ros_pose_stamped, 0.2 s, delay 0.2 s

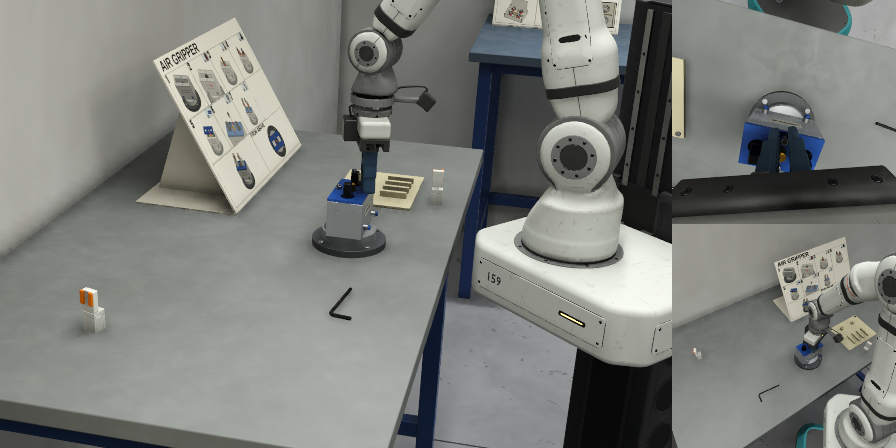R 229 -288 108, 0 0 -100, 52 86 0, 9. Base. Camera 1235 954 681, -56 -74 -37, -80 59 4
pose: {position: {x: 0.2293, y: -0.2876, z: 0.1079}, orientation: {x: 0.267, y: 0.964, z: 0.001, w: 0.002}}
gripper: {position: 0.0095}
base: {forward: 0.0000, left: 0.0000, turn_left: 0.000}

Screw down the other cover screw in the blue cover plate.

pose: {position: {x: 0.2334, y: -0.2852, z: 0.1077}, orientation: {x: 0.685, y: 0.729, z: -0.001, w: 0.002}}
gripper: {position: 0.0065}
